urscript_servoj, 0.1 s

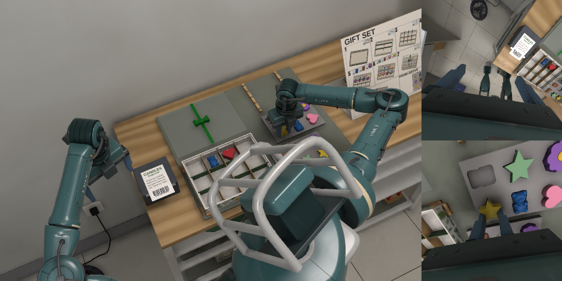R joints 85 83 -97 106 -94 79 44, 385 -433 905, 0 0 -100, -35 -94 0, 26. L joints 116 32 -89 83 -69 107 -126, 477 158 1189, 0 0 -100, 0 -100 0, 110. Torso joints 403. Base. Camera -156 323 2147, 46 -36 -81, -69 -72 -7
servoj([1.4815, 1.4468, -1.6852, 1.8585, -1.6408, 1.3788, 0.7762]) # right
rq_move(194) # right
servoj([2.0310, 0.5605, -1.5520, 1.4404, -1.2060, 1.8743, -2.1997]) # left
rq_move(0) # left
set_torso([0.403])
set_base([0.000, 0.000, 0.0000])

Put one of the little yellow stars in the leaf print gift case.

servoj([1.5132, 1.4506, -1.6496, 1.8751, -1.6193, 1.4428, 0.7851]) # right
rq_move(217) # right
